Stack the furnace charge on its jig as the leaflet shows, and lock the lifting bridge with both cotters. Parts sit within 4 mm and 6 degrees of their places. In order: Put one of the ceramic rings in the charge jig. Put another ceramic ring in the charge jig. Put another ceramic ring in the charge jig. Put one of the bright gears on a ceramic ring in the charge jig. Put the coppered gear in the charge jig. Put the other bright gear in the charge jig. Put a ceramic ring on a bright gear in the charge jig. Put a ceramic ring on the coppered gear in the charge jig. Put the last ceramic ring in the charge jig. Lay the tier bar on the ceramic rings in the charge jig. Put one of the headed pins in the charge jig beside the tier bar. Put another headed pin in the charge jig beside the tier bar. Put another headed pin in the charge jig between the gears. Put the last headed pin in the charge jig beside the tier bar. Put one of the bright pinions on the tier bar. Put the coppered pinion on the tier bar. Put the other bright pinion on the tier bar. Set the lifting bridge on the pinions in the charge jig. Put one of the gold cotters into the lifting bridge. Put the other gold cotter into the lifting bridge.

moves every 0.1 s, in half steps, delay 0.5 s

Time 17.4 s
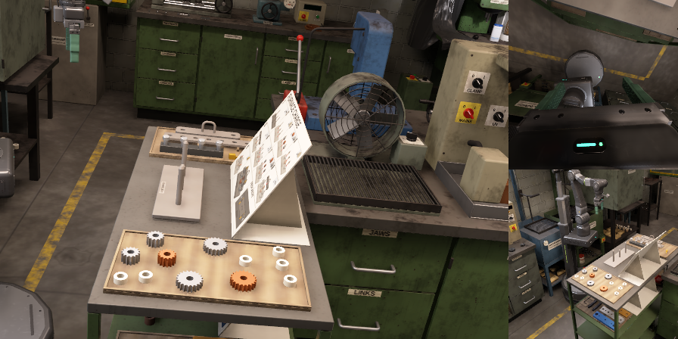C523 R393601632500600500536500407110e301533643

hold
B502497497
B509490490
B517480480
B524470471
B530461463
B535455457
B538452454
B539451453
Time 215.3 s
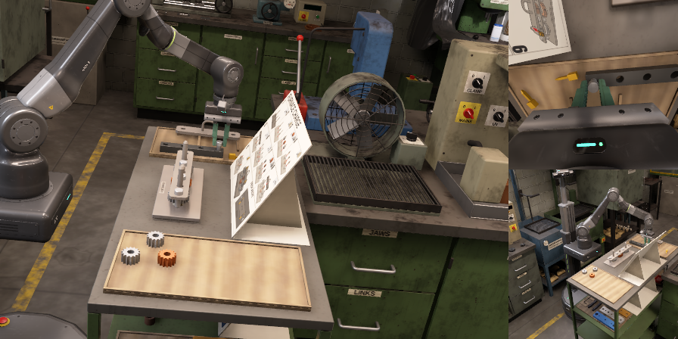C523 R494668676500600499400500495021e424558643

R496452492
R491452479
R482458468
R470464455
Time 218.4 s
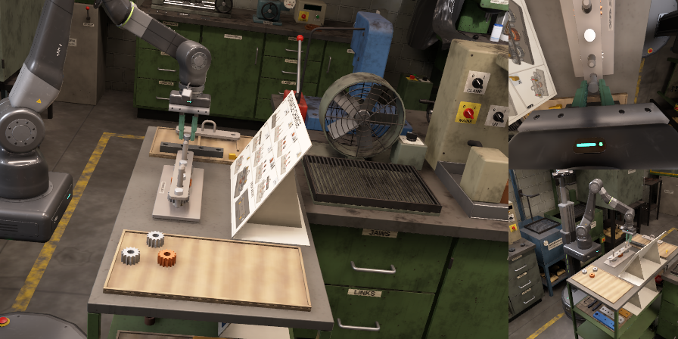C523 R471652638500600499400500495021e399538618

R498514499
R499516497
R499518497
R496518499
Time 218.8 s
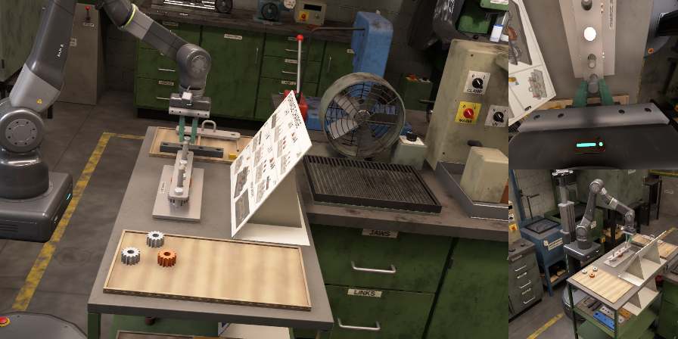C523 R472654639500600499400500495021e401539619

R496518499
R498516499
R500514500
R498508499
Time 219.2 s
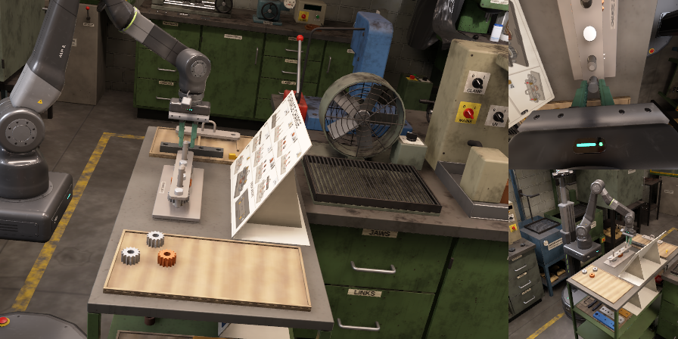C523 R472658639500600499400500495021e403540620

R498504499
hold
hold
R498500499500500500515
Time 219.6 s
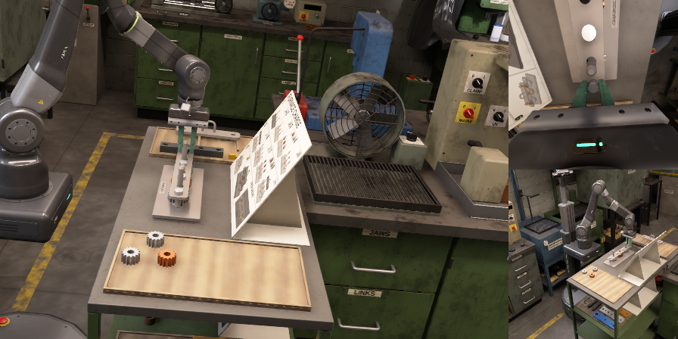C523 R471662639500600499400500495021e405541622

R498500499500500500514
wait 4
R498498499
R498492499
R500480500
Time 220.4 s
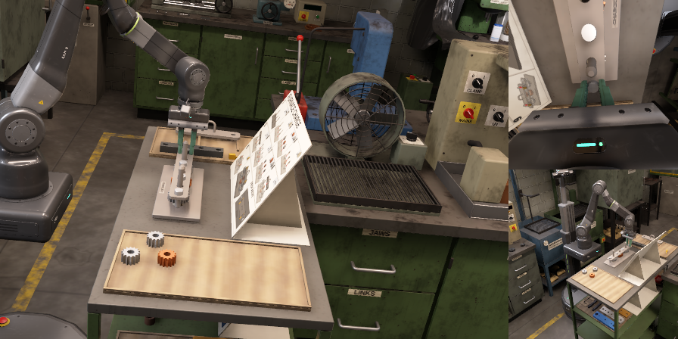C523 R471663639500600499400500495029e405541622

R500468500
R498456499
R495444496
R495444492
R494452487
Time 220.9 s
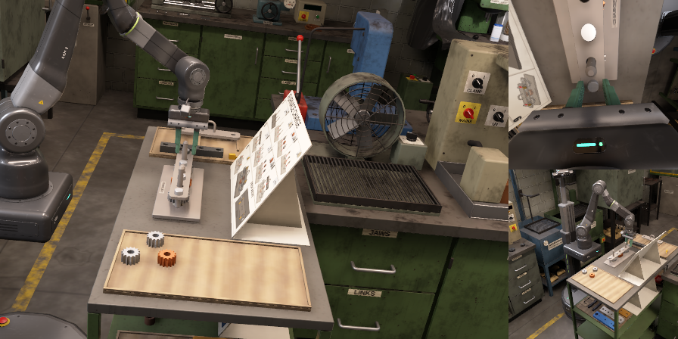C523 R471661639500600499400500495035e404541621

R494464487
R493474489
R495486492
hold
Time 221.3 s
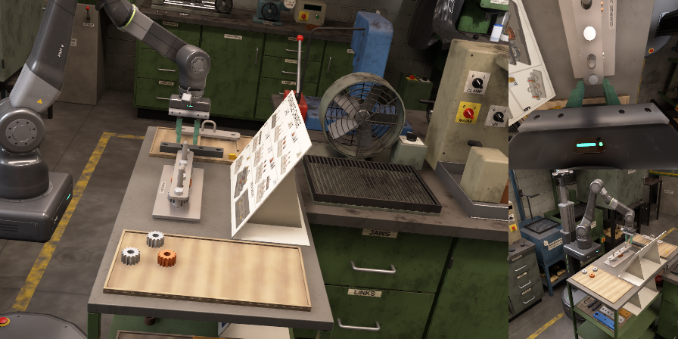C523 R471651639500600499400500495035e398538618

hold
hold
hold
hold
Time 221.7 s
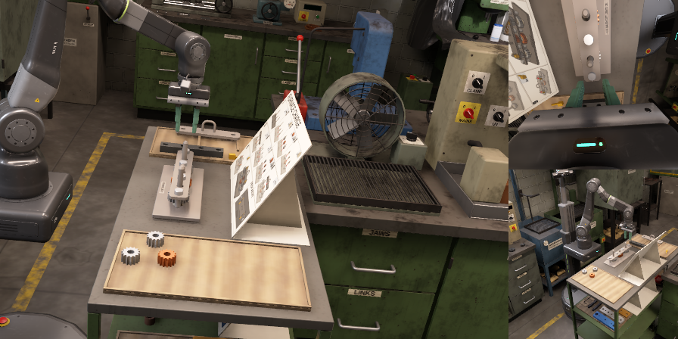C523 R470644636500600499400500495035e394536615

R500500500
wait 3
R497498490
R499498480
R499498463500498500500
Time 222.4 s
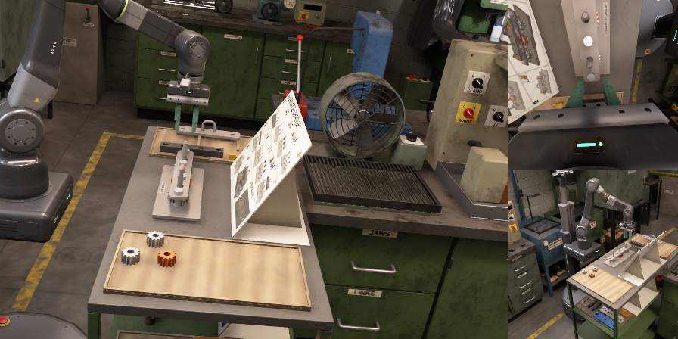C523 R470644636500600499400500495035e394537615

R498498448500496500506
R498498431500494500500
R498500418500492500500
R497498409500492500500
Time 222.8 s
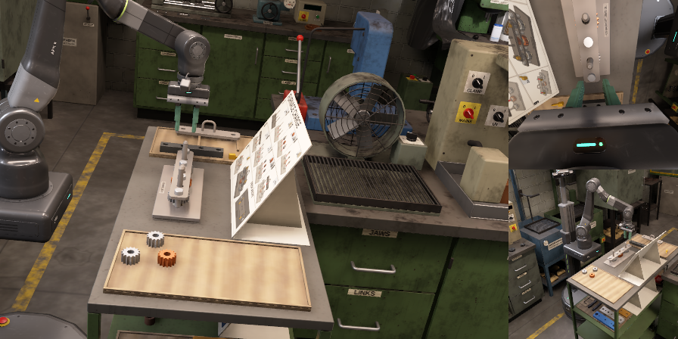C523 R470644634500600499400500495035e394536614

R495496404500492500508
R496496401500494500500
R498494401498494499500
R497494405498492499500
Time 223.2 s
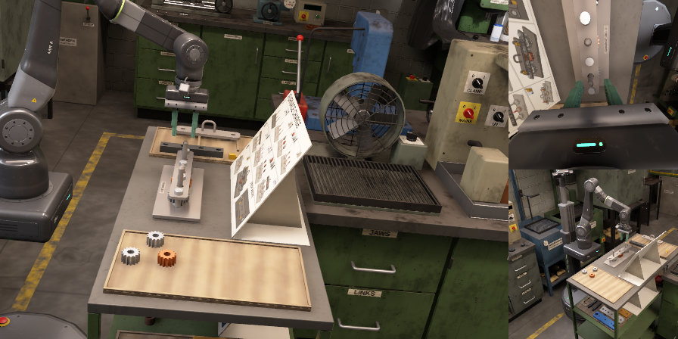C523 R470644620500600500400500490041e393535610

R494494406498492499500
R494500406498494499500
R495508409498494499500
R497516411
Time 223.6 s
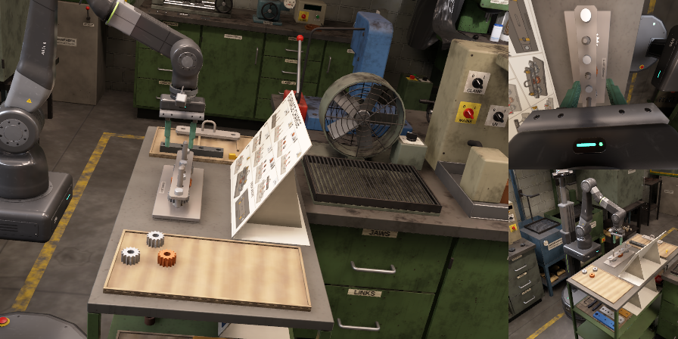C523 R469643599500600500401500485049e391535604

R496522413500498500507
R497534416499498502500
R498542418
R498544425498500499500
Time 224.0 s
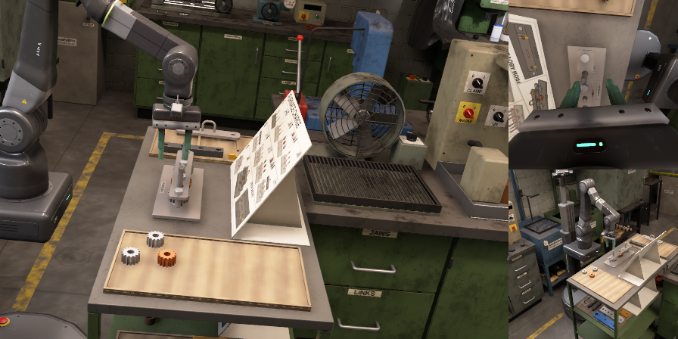C523 R468644578501600500402501480049e393535599

R495540428
R495538432
R498538437
R497538452
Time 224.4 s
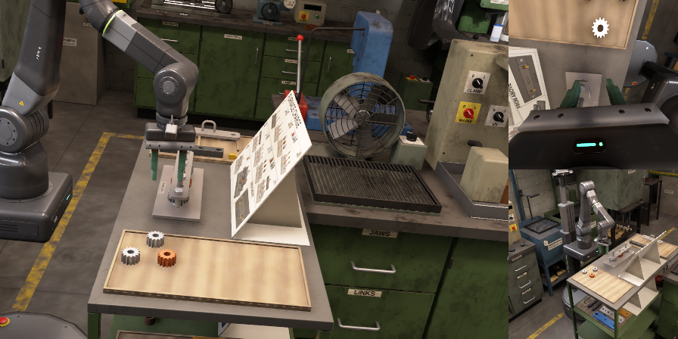C523 R468651559500600501402500478049e401538593

R497536469
R498530482
R499524491
R499516497
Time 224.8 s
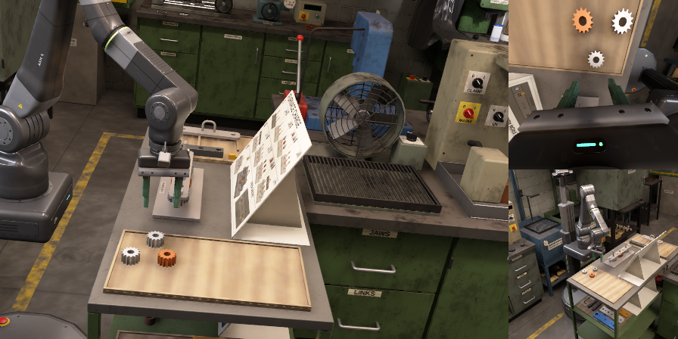C523 R467660544500600500402500478056e409542585

R498508499
R497502501
hold
hold
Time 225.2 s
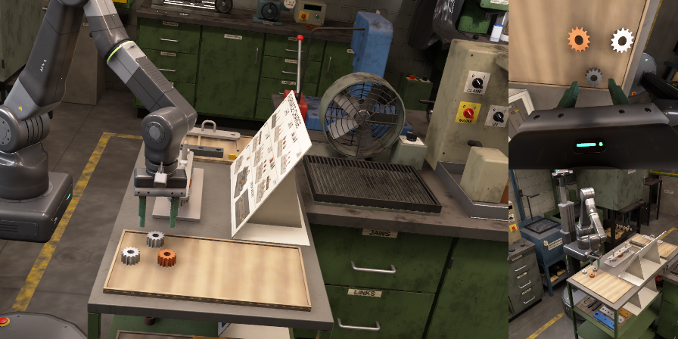C523 R467667539500600500402500478056e414545581

hold
hold
R499498504
hold
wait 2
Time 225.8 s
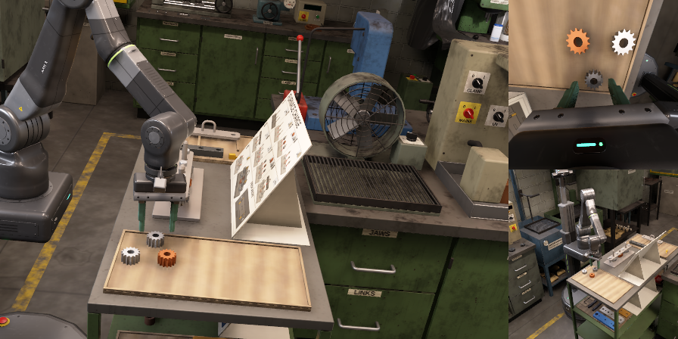C523 R467668539500600500402500478056e414545580

R497502501
R496506500
R497514501
R497520501
R497520503
R497516503
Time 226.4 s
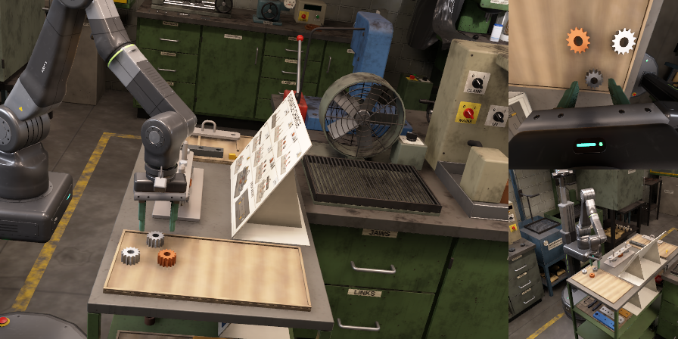C523 R467668539500600500402500478056e414545580

R499516502
R498514499
R498510499
R498506499
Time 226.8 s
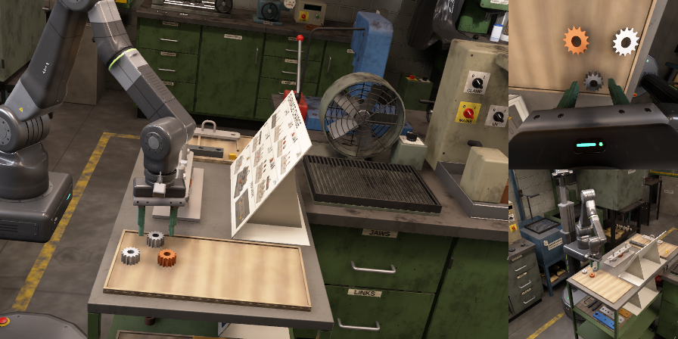C523 R467672539500600500402500478056e417546579

hold
hold
R497498501500500500473
hold
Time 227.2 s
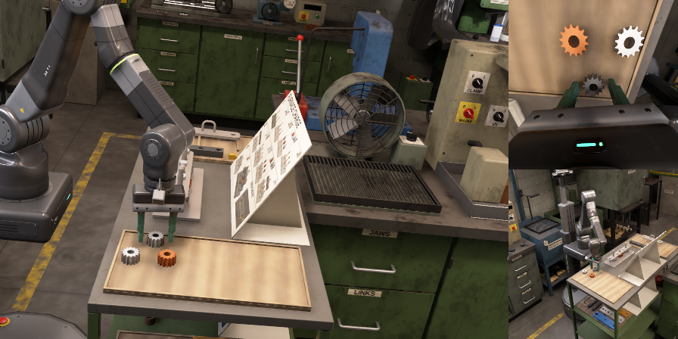C523 R467676539500600500402500478056e419548578

hold
hold
hold
hold
hold
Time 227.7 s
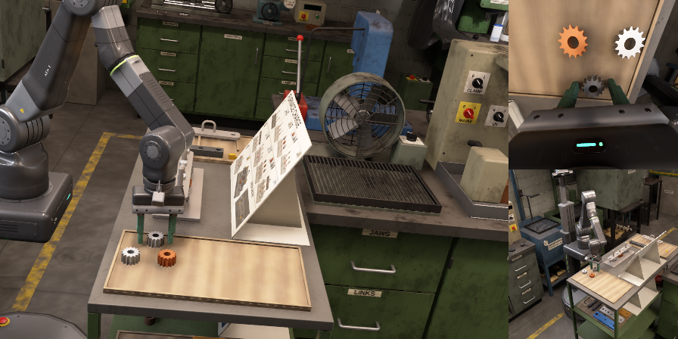C523 R467676539500600500402500478046e419548578

hold
R499492502
R499486502
R497476501
R497466503
R496454511
R498446523
R497442537500502500500
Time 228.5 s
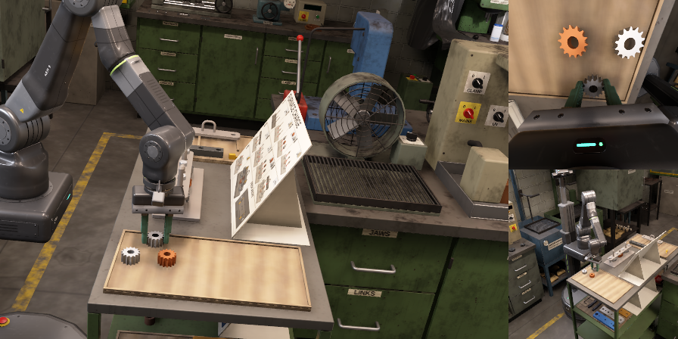C523 R467675539500600500402500478038e418548578

R495440549500504500500
R496442563500504500500
R499444572500504500500
R499450578500504500500
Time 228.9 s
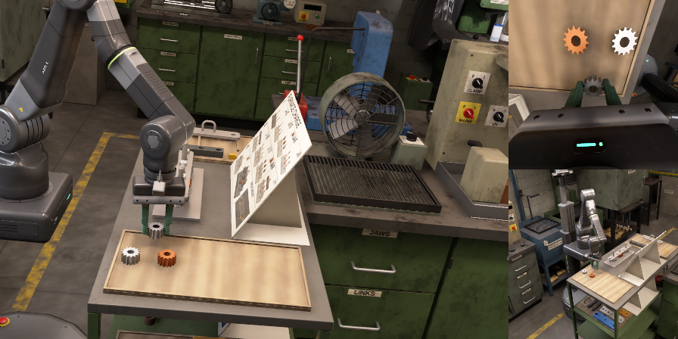C523 R467667540500600500402500479038e412544582

R497456582502504501500
R500462581502504501500
R504466581500506500500
R505470583
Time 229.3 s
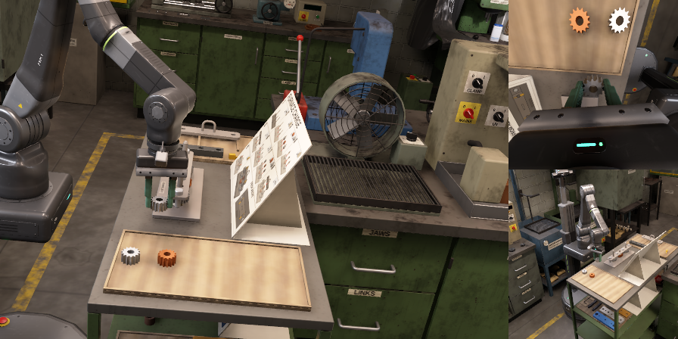C523 R466655552501600499402500481038e402538591

R505474585503504499500
R505480589503506499500
R506484594
R508490595500504500500
